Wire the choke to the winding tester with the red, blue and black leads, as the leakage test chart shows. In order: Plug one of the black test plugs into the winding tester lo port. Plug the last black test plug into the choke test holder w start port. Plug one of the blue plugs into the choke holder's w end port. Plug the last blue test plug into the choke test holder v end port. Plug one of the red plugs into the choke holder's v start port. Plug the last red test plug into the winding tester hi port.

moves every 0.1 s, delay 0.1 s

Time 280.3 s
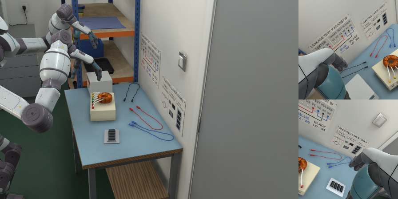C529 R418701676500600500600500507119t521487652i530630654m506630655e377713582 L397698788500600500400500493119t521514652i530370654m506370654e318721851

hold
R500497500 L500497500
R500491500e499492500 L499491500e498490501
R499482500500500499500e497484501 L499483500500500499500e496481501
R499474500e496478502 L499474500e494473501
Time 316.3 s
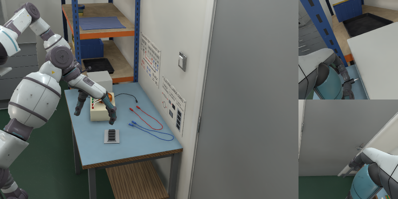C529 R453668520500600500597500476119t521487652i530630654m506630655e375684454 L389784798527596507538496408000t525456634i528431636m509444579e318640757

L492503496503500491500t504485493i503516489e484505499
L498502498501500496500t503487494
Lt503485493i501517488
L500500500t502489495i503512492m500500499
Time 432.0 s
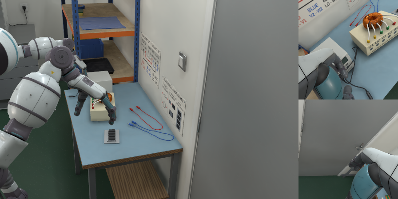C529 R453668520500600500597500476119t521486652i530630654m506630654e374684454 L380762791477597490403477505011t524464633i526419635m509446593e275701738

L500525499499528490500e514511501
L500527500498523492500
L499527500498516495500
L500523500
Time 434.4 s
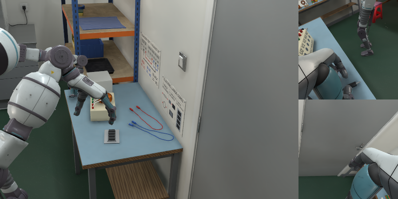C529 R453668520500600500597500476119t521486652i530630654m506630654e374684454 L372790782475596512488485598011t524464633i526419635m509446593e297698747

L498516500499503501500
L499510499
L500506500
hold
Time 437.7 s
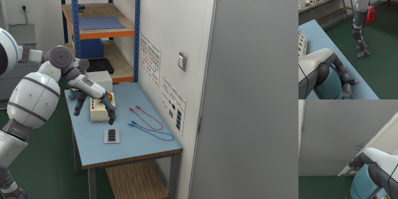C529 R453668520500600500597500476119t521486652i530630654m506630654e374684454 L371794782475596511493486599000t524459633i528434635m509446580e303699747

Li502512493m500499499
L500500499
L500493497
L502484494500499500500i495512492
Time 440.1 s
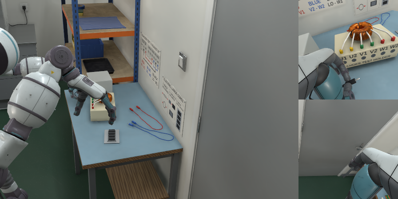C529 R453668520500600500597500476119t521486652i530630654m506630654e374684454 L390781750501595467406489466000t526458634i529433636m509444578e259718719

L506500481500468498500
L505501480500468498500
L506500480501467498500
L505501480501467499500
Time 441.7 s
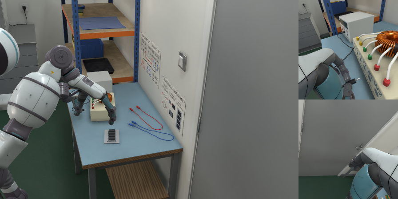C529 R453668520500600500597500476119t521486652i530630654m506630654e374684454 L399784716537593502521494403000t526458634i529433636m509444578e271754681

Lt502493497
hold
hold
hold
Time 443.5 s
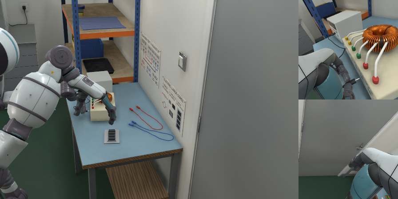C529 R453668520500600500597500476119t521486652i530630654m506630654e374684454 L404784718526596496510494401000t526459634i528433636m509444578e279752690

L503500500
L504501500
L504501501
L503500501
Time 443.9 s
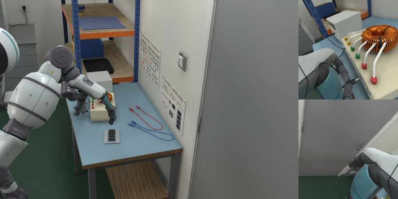C529 R453668520500600500597500476119t521486652i530630654m506630654e374684454 L405785718526596496510494401000t526459634i528433636m509444578e280753690

L502499501e502499504
L502500500t500492497e501499504
L502500500
L503500500
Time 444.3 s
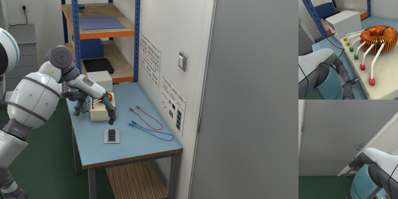C529 R453668520500600500597500476119t521486652i530630654m506630654e374684454 L406785718526596496510494401000t526459634i528433636m509444578e281753691

L504500501
L505500501t501491496i502510494
L500500499t501489495i502511493m500500501
Lt502489495i502512492
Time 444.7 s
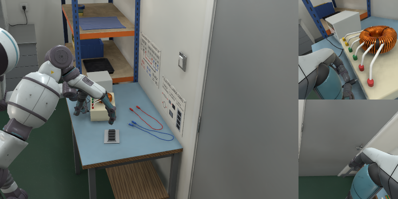C529 R453668520500600500597500476119t521486652i530630654m506630654e374684454 L407785718526596496510494401000t524458634i528433636m509444578e282753692

hold
hold
Li494514490
hold
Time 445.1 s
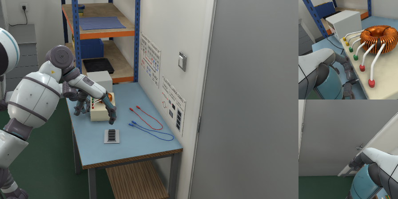C529 R453668521500600500597500476119t521486652i530630654m506630654e374684454 L406785719526596496511493401000t526458634i537432637m509444579e281753691

Lt502488495i494516489
Lt503487494i498517488
Lt504486493i500518487
Lt502484492i501516490
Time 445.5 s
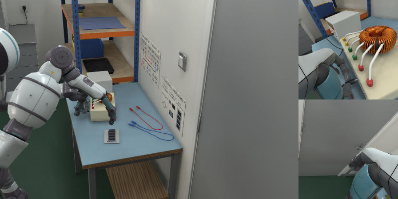C529 R453668520500600500597500476119t521486652i530630654m506630654e374684454 L407785718526596496510494401000t524457634i530432637m509444579e282753691

L500500499t503478488i505520486
L502499499
L503499499500500498500t502482491i504517489m500500499
L503499500501500496500t501485492i503514491
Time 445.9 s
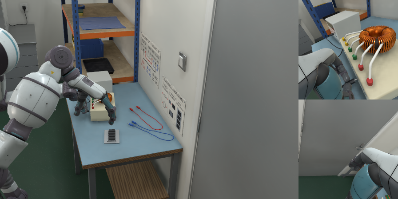C529 R453668520500600500597500476119t521486652i530630654m506630654e374684454 L407784718526596496510494401000t525458634i527433636m509444579e282753691

L502500500501500496500t502483491i504516489
L501500499501499495500t502481490i504518488
L501500499500497498500t503479488i505520486
L502500500499495501500t503477487i505521485
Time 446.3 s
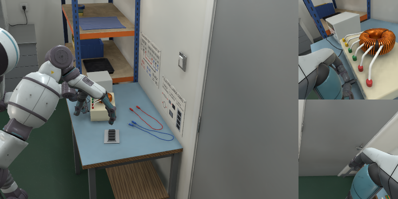C529 R453668520500600500597500476119t521486652i530630654m506630654e374684454 L408784718531595497510494401000t524457634i527432636m509444578e280753689

L503499501499495506500
L504499501499498509500
L503499501499503509500
L502500501498507506500
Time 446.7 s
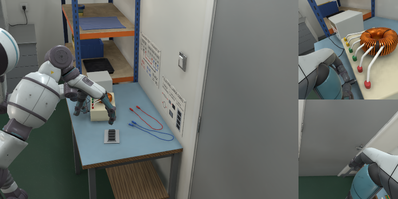C529 R453668520500600500597500476119t521486652i530630654m506630654e374684454 L408784718526597498516494401000t524457634i527432636m509444578e285755689

L501501501499508502500
L501501500500508498500
L500501499501506494500
L500500499501503492500
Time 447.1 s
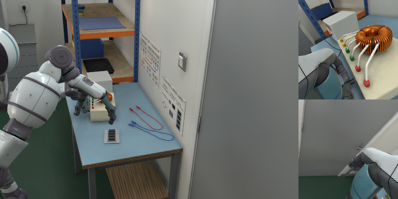C529 R453668520500600500597500476119t521486652i530630654m506630654e374684454 L408784718522597495507493400000t524457634i527432636m509444578e285753693

L501500499501499494500
L503499500500495498500
L504499500500495501500
L504499500500497502500
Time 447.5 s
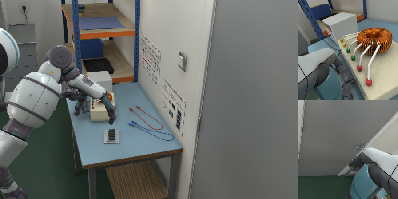C529 R453668520500600500597500476119t521486652i530630654m506630654e374684454 L408784718529596496507493400000t524457634i527432636m509444578e281754690

L503500501500500502500
hold
hold
hold
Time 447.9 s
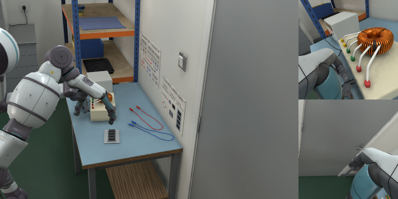C529 R453668520500600500597500476119t521486652i530630654m506630654e374684454 L408784718527596496509493401000t523457634i527432636m509444578e283754690

hold
L504500500500499500500
L505500500500497500500
L506500501500497500500
L506500501500497499500
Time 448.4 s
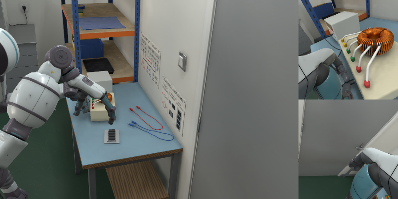C529 R453668520500600500597500476119t521486652i530630654m506630654e374684454 L409784718527596496511493401000t523457633i527432636m509444578e284755689

L505500501501496499500
L504500501501495500500
L503500501500494500500
L504500501500494500500
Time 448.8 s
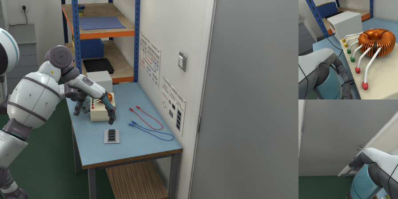C529 R453668520500600500597500476119t521486652i530630654m506630654e374684454 L410784718528596499516494401000t522457633i527432636m509444578e286757687

L504500501500495500500
L504500501500495501500
L504500502500498501500
L504500502500502500500
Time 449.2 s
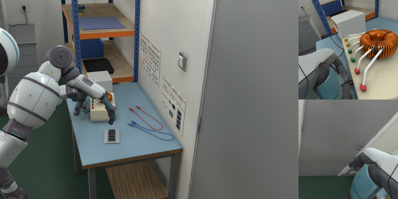C529 R453668520500600500597500476119t521486652i530630654m506630654e374684454 L410784718528596500523494403000t521457633i527432637m509444578e289758685

L504500502500505500500
L504500502500506500500
L504500502500506500500
L505500502500505500500
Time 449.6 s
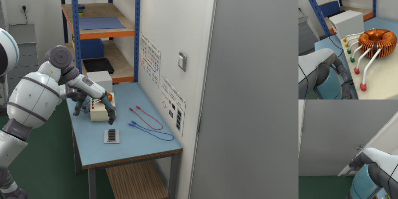C529 R453668520500600500597500476119t521486652i530630654m506630654e374684454 L410784718528596499518494402000t522457633i527432636m509444578e288758686

L505500501500502500500
L505500501500499500500
L505500501500498500500
hold
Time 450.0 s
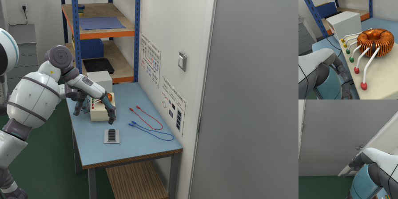C529 R453668520500600500597500476119t521486652i530630654m506630654e374684454 L410784718528596498515494401000t522457633i527432637m509444578e287757687

hold
L502500501
L499500500
L497500500t507478488
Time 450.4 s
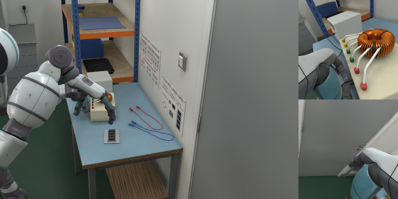C529 R453668520500600500597500476119t521486652i530630654m506630654e374684454 L410784718528596498515494401000t522457633i527432637m509444578e287757687

L495500499
Lt505481490i504518487
Lt504482490i504518488
Lt504480489i504520487
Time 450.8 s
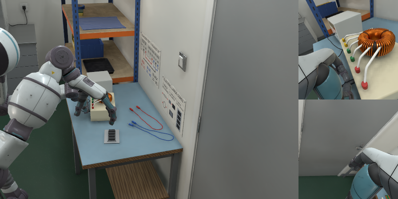C529 R454668520500600500597500476119t521486652i530630654m506630654e374684454 L409784718528596498515494401000t524457634i528432636m509444578e286757686

Lt504478488i504521485
Lt504478487
hold
hold
L499499500t502488494i502512493
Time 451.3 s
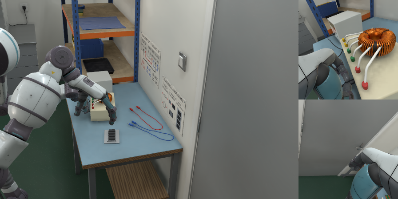C529 R454668520500600500597500476119t521486652i530630654m506630654e374684454 L409784718528596498515494401000t524457634i528433637m509444578e286757686

L501499501t499500500i500501500
L502499500t500501500i499500500
L501498500t500501500i498499500
L498494500t501501500
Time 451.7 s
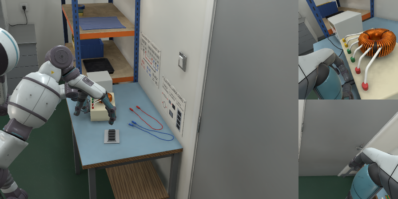C529 R453668520500600500597500476119t521486652i530630654m506630654e374684454 L409784718528596498516494401000t523458634i528432637m509444578e286757686

L494488500i500499499
L491480499t500505499i500495499m500500501e494496505
L489474499500501500500t500507500i499489499m500501507e494494508
L487463499497506501500t500507500i498489499e492491514
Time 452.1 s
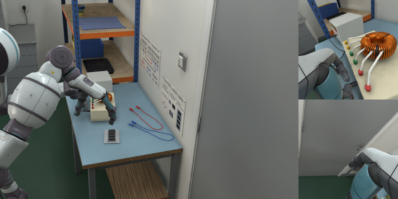C529 R453668520500600500597500476119t521486652i530630654m506630654e374684454 L408780718528596498516494401003t524460634i528430636m509444578e285756687

L486456498493512502500t500503500m500500507e493487521
L494456497489520504500i499498500m500500507e501483531
L506462495487526506500t500498500m500500507
L518472495487530508500
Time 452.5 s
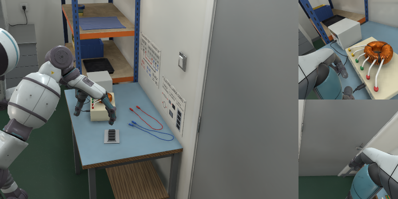C529 R453668520500600500597500476119t521486652i530630654m506630654e374685454 L403764717524596487501486401013t524466633i526419635m509445588e283752695

L524482495487532509500
L528489495488532510500m500500501
L529492495490532510500
L530495495491532510500
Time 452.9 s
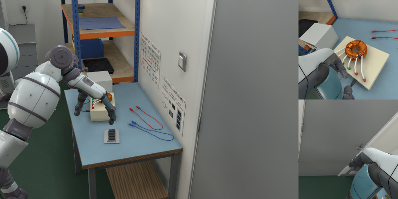C529 R453668520500600500597500476119t521486652i530630654m506630654e374684454 L410755713501594465463468413011t524464633i526420636m509445592e295745711

L530497495493533510500
L531499494495533510500
L532500493497533509500e543469533
L533500493498533506500e542468529
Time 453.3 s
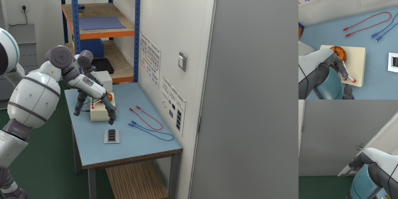C529 R453668520500600500597500476119t521486652i530630654m506630654e374684454 L420753710470588464435453440011t524464633i526420636m509445593e313734725

L533499493499534504500e541469524
L532500492500534502500
L532500492501534501500
L532501491501534500500
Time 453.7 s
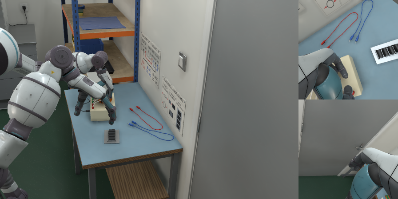C529 R453668520500600500597500476119t521486652i530630654m506630654e374684454 L432753707450585483419447476011t524464633i526420636m509445593e330721735

L532500491501534499500
L532500491501534499500
L531500491501534499500
L531500491500535499500
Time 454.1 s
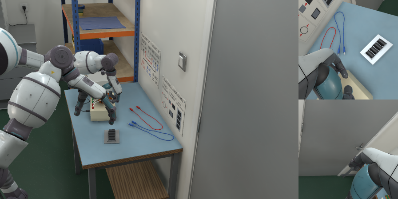C529 R453668520500600500597500476119t521486652i530630654m506630654e374684454 L444753704447584510417446515011t524464633i526420636m509445593e346711738

L531500491500535498500
L531500491500534498500e530498491
L530500491499534497500e528502489
L529500491497534497500
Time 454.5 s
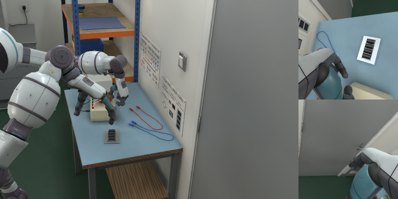C529 R453668520500600500597500476119t521486652i530630654m506630654e374684454 L456753701459585535434447552011t524464633i526420636m509445593e359707736

L529500491494533496500
L529502492491533496500
L528504493489532497500
L527507494488532498500
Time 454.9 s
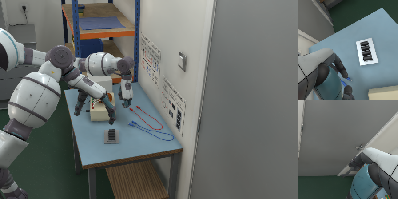C529 R453668520500600500597500476119t521486652i530630654m506630654e374684454 L469754698482589542464454581011t524464633i526420636m509445593e369708731

L526509494487531500500
L525512494486531502500
L525515494486531503500
L524522495487530505500
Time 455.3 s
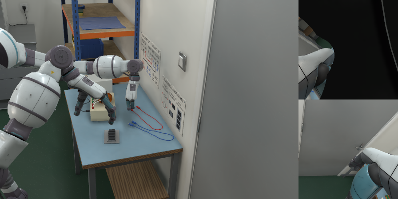C529 R453668520500600500597500476119t521486652i530630654m506630654e374684454 L480757694497596529504471596011t524464633i526420636m509445593e380711722

L523530494488528507500
L519536494491522506500
L515538495495515504500
L509531499499508502500
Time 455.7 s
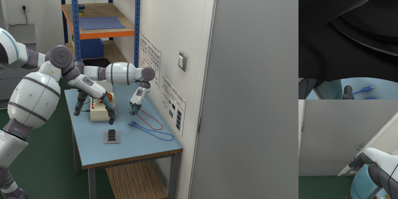C529 R453668520500600500597500476119t521486652i530630654m506630654e374684454 L490769691497599511542491590011t524464633i526420636m509445593e397710706

L505521500500503501500
L501510501
hold
L500501500
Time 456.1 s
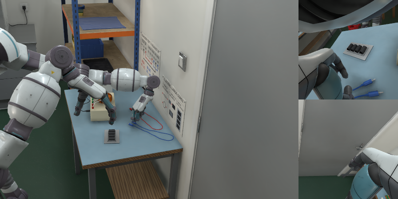C529 R453668520500600500597500476119t521486652i530630654m506630654e374684454 L492778690495599509549494587011t524464633i526420636m509445593e404710698

hold
hold
L494506502502499502500
L488513504504498506500
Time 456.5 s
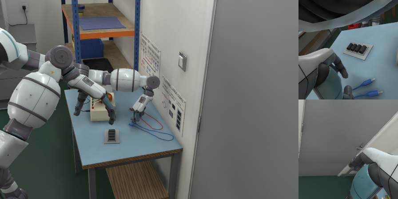C529 R453668520500600500597500476119t521486652i530630654m506630654e374684454 L492779690496599510548493587011t524464633i526420636m509445593e403710699

L481524506507497511500
L480530506509496515500
L485531504508496512500
L492525502505498507500
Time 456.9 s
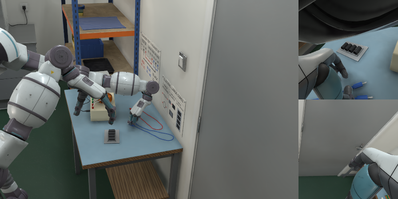C529 R453668520500600500597500476119t521486652i530630654m506630654e374684454 L485787693482597518546492588011t524464633i526420636m509445593e405712695

L497517501
L499511501
L499508501
L499508501500500500500
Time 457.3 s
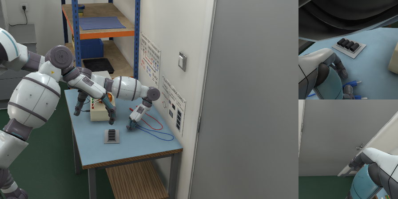C529 R453668520500600500597500476119t521486652i530630654m506630654e374684454 L483793694476595523545490589010t525463633i526420636m509445593e408712690

Lt499501501
hold
Lt498501502
hold
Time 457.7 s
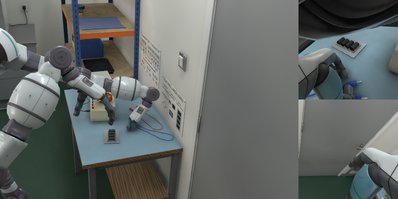C529 R453668520500600500597500476119t521486652i530630654m506630654e374685454 L483794694477594524545488589010t525463632i526420636m509445593e407712691

L498506501t498498502i500504500
L499504501t499496501i501505500
L499504501i501505500
Li501505500
